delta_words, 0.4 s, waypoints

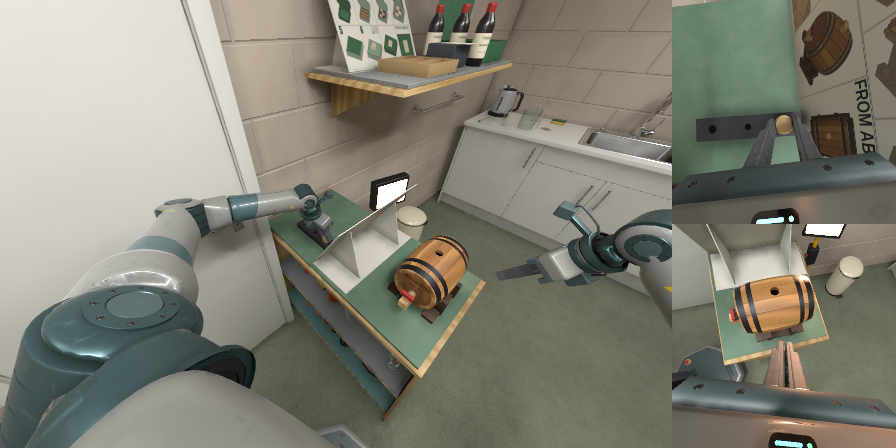R 412 456 329, -16 89 42, 93 0 36, 4. L -43 667 674, 24 94 24, 73 0 -69, 32. Base. Camera 738, 0 66 75, 100 0 0

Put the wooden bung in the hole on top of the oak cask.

R right 0 open 3 L right 54 up 150 near 32 tipaway 1 cw 2 close 32 B500500500
